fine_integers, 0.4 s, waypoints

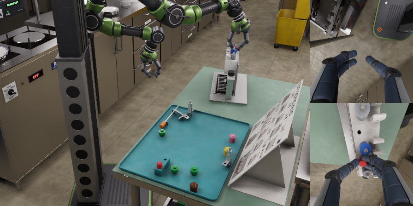R 670 115 1117, -5 4 -100, -97 23 5, 5, tips 0 -12 145, 12 8 144, -12 13 146. L 248 227 910, 20 1 -98, -98 -4 -20, 20, tips 0 19 145, 12 -18 147, -12 -18 147. Base. Camera 260 -1524 1772, 0 86 -51, 100 0 0
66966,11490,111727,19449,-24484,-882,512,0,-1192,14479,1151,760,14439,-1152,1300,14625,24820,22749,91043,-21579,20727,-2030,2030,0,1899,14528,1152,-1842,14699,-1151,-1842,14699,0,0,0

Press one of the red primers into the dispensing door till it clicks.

67119,11491,111666,19430,-24480,-895,0,0,253,13834,1152,-54,14096,-1152,-51,14055,24875,22755,91046,-21591,20738,-2005,2082,0,1922,14535,1151,-1832,14704,-1152,-1832,14704,-5,-6,-2
